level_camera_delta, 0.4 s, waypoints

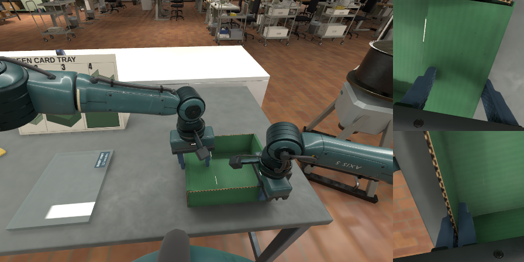R 178 452 250, 3 100 1, -10 -1 99, 2. L -5 417 330, 6 100 1, -99 6 -9, 62. Base. Head -6 41. Camera 492, 0 66 75, 100 0 0

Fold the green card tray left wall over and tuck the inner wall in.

R499505500499499500498 L497510500499500503469 B500500500
